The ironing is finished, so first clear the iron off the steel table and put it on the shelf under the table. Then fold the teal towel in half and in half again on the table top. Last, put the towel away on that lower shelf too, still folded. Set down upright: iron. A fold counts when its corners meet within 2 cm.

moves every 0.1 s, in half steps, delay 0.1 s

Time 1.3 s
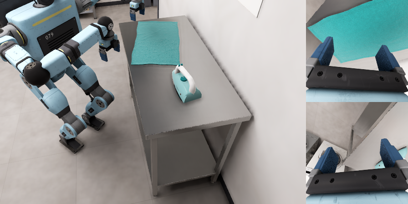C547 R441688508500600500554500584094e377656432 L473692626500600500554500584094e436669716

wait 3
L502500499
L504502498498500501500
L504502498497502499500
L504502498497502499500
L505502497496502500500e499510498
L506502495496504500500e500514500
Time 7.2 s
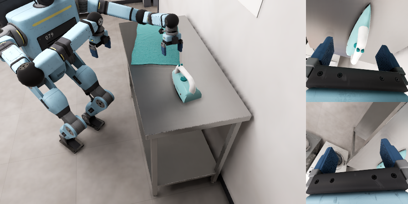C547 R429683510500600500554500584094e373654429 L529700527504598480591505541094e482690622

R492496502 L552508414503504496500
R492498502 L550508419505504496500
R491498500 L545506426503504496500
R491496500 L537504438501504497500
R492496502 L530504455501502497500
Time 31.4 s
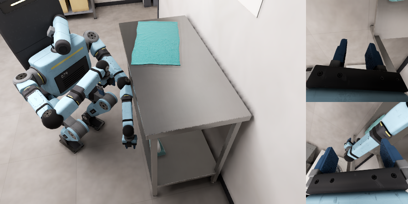C547 R426755510500600500554500584094e372726428 L457846461501600500600499493042e444787559

L454432453501510502500
L462442461500508500500
L468456469500506500500
L482478484500504500500
L495492494
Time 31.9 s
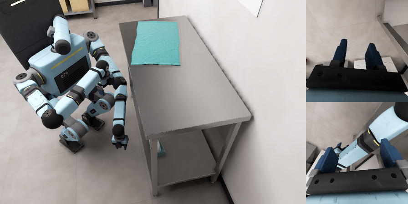C547 R426755510500600500554500584094e372726428 L445829449500600500599500484042e438778549

hold
hold
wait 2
L501502502
hold
hold
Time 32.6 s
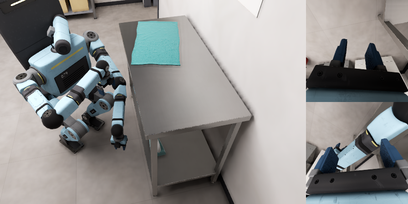C547 R426755510500600500554500584094e372726428 L444828448500600500599500484042e437778548

hold
R500496500 L500498500
R500488500e500488500 L500488500e503486501
R500476500e500476500 L500476500e503472501
R500464500e500466500 L500464500e500464500
R500456500e500458500 L498456501e500460500
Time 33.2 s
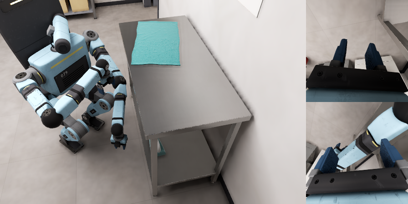C547 R426752510500600500554500584094e372723428 L444825448500600500599500484042e438775548

R500448500e501452502 L498448501e503456501
R500452500e500454500 L500452500e503456501
R500460500e500460500 L500460500e500460500
R500462500e500462500 L500462500e500460500
R500460500e500460500 L500460500e500460500
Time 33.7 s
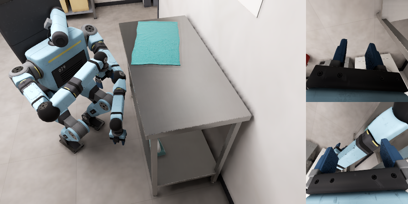C547 R426739510500600500554500584094e372711428 L444812449500600500599500484042e438763549

R500460500e500460500 L500460500e500460500
R500460500e500460500 L500460500e499460498
R500460500e500460500 L500462500e499460498
R500462500e500460500 L500462500e497460499
R500460500e500458500 L500460500e500458500
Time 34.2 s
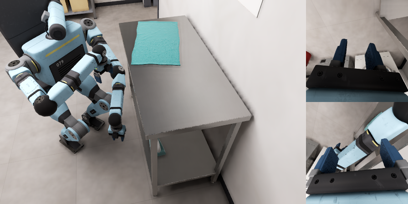C547 R426728510500600500554500584094e372700428 L444801449500600500599500484042e438752549

R500458500e500458500 L500458500e500458500
R500458500e500458500 L500456500e500458500
R500462500e500460500 L500462500e499460498
R500472500e499466498 L500472500e497464499
R500486500e499480498 L500486500e497476499
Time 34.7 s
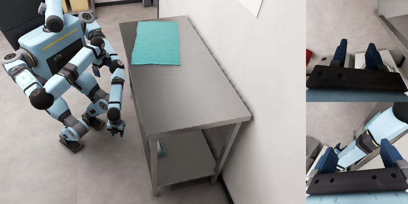C547 R426716510500600500554500584094e372688428 L444790449500600500599500484042e438740549

R500496500
L500500500
hold
hold
hold
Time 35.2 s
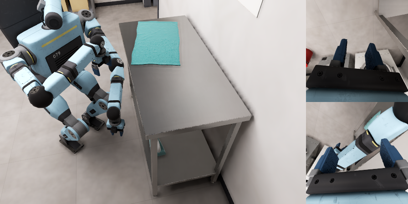C547 R426715510500600500554500584094e372686428 L444788449500600500599500484042e438737548

hold
Le513480500
Le522464499
Le521462497
Le518462496
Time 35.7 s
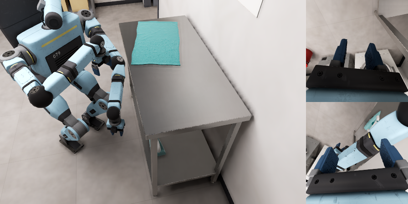C547 R426714510500600500554500584094e372685428 L444788449500600500599500484042e440733548

Le515462495
Le509472496
hold
hold
L501496502500500500503
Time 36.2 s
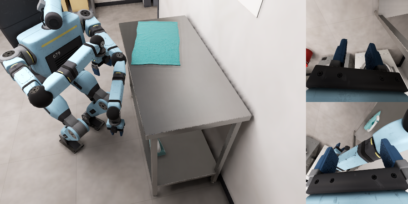C547 R426714510500600500554500584094e372686428 L444788449500600500599500484042e443726547

L506478517
L509456533500500500507
L513440547
L515430555500500500505e566468555
L517424560
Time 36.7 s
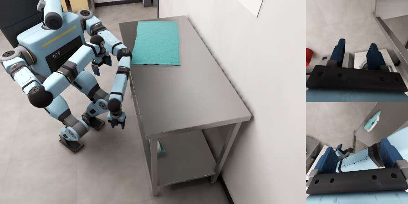C547 R426714510500600500554500584094e372686428 L446777457500600500599500484054e452723555

L518420562500500500505
L518420562
L516420563501500502504
L516418563e543462557
L518420562502500499505e538458557
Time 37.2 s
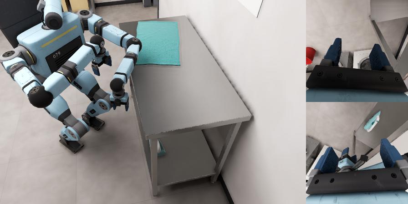C547 R426714510500600500554500584094e372686428 L451755474500600499599499484063e468714571

L518420562e534458553
L519420564500498500505
L522426569
L528434573503498501504
L535448579
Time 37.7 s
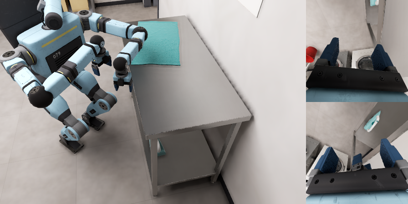C547 R426714510500600500554500584094e372686428 L457734492501600498599498485077e478704588

L542460584500498500500
L548476588e523488591
L551490589501496502505
L553500588
L554506587503496501500
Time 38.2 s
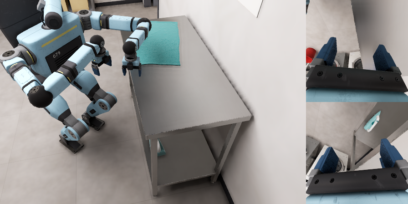C547 R426714510500600500554500584094e372685428 L469727516501600499599499487082e484700611

L556506586503496501500
L554506587501496502505
L554506587500496500500e495500588
L554506587502496499500e492494586
L554506587
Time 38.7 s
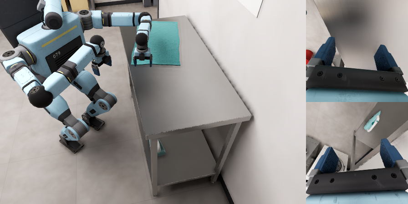C547 R426714510500600500554500584094e372686428 L485728540501600499600499491087e485702636

L554506587501498502505
L555506584501496502500
L554510583500496500500
L547522575500496500500
L537536560e481502553
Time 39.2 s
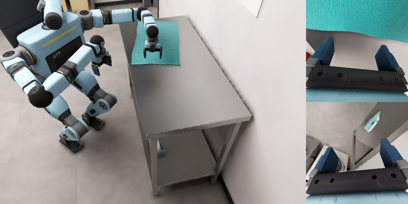C547 R426714510500600500554500584094e372686428 L499730562500600499600500494092e480703659

L522548534502498499500
L508552512
L501546502
L500534500
L499526498
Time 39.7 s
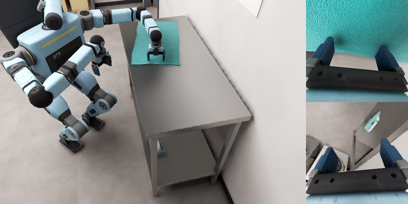C547 R426714510500600500554500584094e372686428 L504743571500600500600500495092e477706667

L499522498
L500514500
hold
hold
L498510492
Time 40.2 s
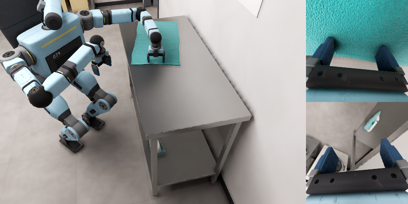C547 R425714510500600500554500584094e372686428 L504746571500600500600500495092e477707667

L498508481
L499508470
L499508461
L498508448
L497508437
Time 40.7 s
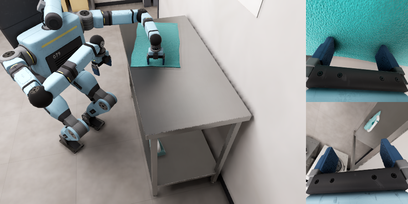C547 R426714510500600500554500584094e372686428 L503746563500600500600500495092e479708661

L498508430
L497508428
L498508430e513500434
L496508431e510498438
L495508429
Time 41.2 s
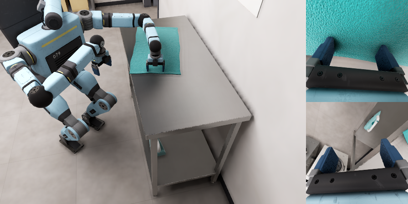C547 R426714510500600500554500584094e372686428 L503746545500600500600500495092e483709644

L498508430
L499508432
L496510435
L497510446
L497506461
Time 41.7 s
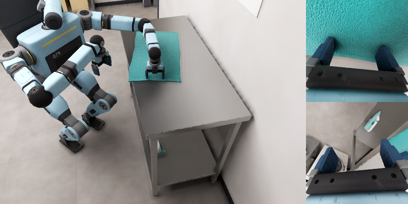C547 R426714510500600500554500584094e372686428 L502746528500600500600500495092e485709626

L500492480
L502474495
L502454508e502474510
L501442522
L501440535
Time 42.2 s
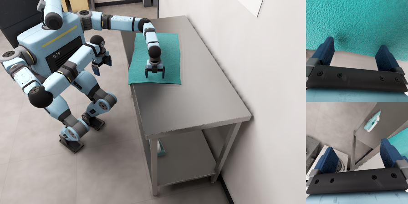C547 R426714510500600500554500584094e372686428 L502739525500600500600500495092e485706622

L502446541501500502500
L503454539
L501464530
L501478515
hold
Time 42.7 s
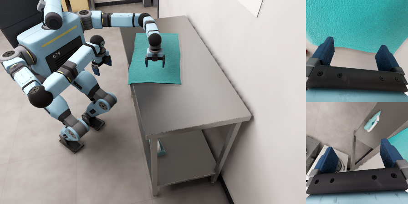C547 R426714510500600500554500584094e372686428 L502726534500600500600500495092e485701630

hold
L500502500
R503500501 L500502504
R517502503501506502500 L500502529
R533506504504514503500 L501500555
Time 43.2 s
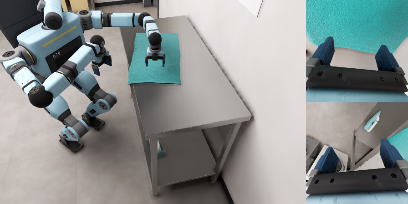C547 R426714510500600500555500584094e372686428 L502726535499600500600501495092e485700631

R544508508504518505500 L503500576
R551508509504520505500 L504500589e487496586
R555508509506522504500 L504502598
R558508510507524506500 L503502600
R562508510507524506500 L503500600
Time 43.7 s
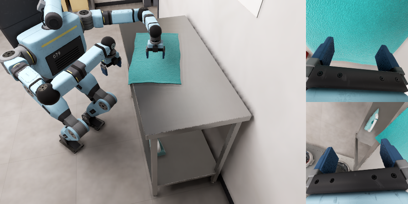C547 R438716512496600505568499573094e378687433 L503726556500600500600500495092e482701652

R565510511506524504500 L502500603502498499500
R563510512506526504500 L502502603
R562510510509526505497 L504502602
R562510510509524505500 L503502600e452488587
R563510512506524504492 L503502600503500501494
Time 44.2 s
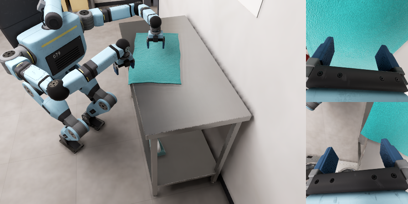C547 R458719515492599515585499553091e386690443 L504726587500600500600500496092e472701677

R563508512507526501500 L501500601
R565510511508526503493 L502500603501500502489
R565510511508524503500 L503500600
R565510511507524501493 L503502600502500499494
R565510511507526501500 L504500602
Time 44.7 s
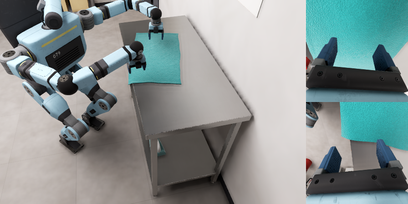C547 R476722519493597523595499531072e394692454 L505727616500600501600500496074e457698698

R563508512509526500494 L502500603500500500493
R561508511509524500500 L501500601
R559508508507522501495 L502500598502498499495
R553506508507520501500 L503502591
R546506509506518499497 L502502583501500502496
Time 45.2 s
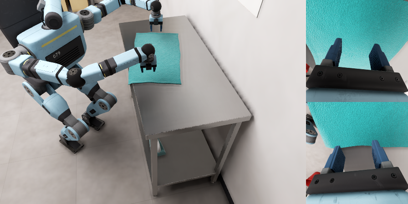C547 R493724521497595532600500508061e401693468 L505727644501600502600499497062e439695714

R541506507504516500500 L502500570
R534504506504514500500 L502500552e473502517
R520502504 L500500529
hold
L500500500502500499500
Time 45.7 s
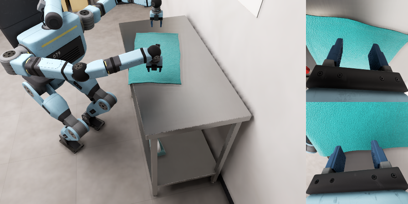C547 R501725523501593536600501497058e405694480 L506727658500600502600500496058e429694720

hold
R500504500 L500504500
R501522497 L504524500
R502544495500502500500 L508544498
R502560495 L512558497500502500500
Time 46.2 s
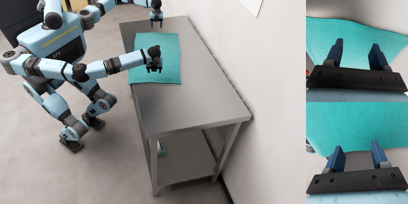C547 R501727523501593536600500497058e405695479 L506729658500600503600500496058e429694720

R502562495500502500500 L513560499
R500550496 L507552501
R498538496 L504540500
R499530498 L502528499
R500524500 L502522499
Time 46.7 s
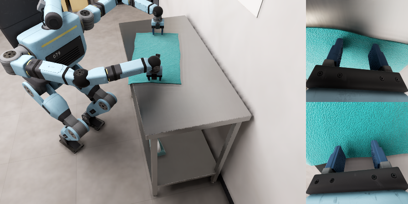C547 R501743521502593536600500495058e404702478 L508744658500600503600500495058e430693719

R500512500 L500512500
hold
hold
R503506501500502500500
hold
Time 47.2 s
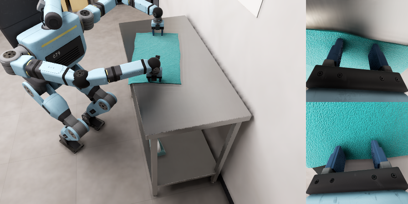C547 R501744521502593536600500495058e404704478 L508746658500600502600500496058e430693719

hold
hold
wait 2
R500506500500500500490 L500506500500500500490
L500508500
hold
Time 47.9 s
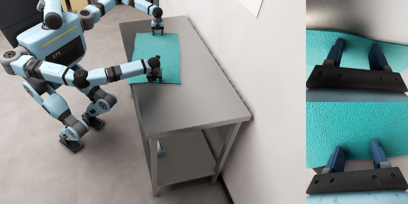C547 R501744521503593535600499494050e404704477 L508746658501600502600499496052e430693719

L503508501
R503506501500500500490 L503508501500500500490
hold
hold
hold
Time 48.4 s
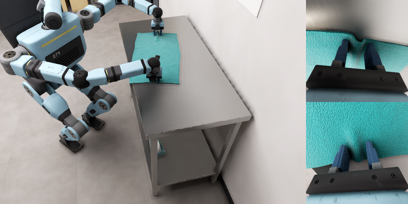C547 R501744521503594535600499495038e404704477 L508746658501600502600499495038e430693719

R502506499501500502490 L500508500501500502490
hold
L503508501
hold
R503506501500500500490 L503508501500500500490
hold
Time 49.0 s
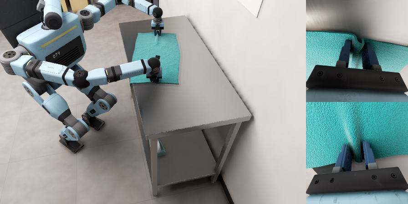C547 R501744521502593536600499495028e404704478 L508746658501600502600500495028e430693719

R500506500
hold
L500508500
R503506501500500500491 L500508500500500500491
hold
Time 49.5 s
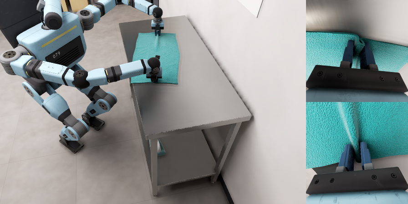C547 R501744521503593536600499495018e404704477 L508746658501600502600499495018e430693719

hold
R502508499501500502495 L501508502501500502495
R500506500501500502495 L501508502501500502495
hold
R502508499
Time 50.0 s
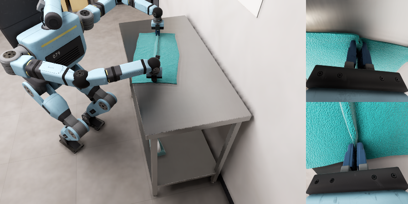C547 R501744521503593536600499495005e404704478 L508746658501600502600499495008e430693719

hold
hold
hold
hold
R507494497499502498500 L516494497502502499500
R513478494497504495500 L532480494501504497500
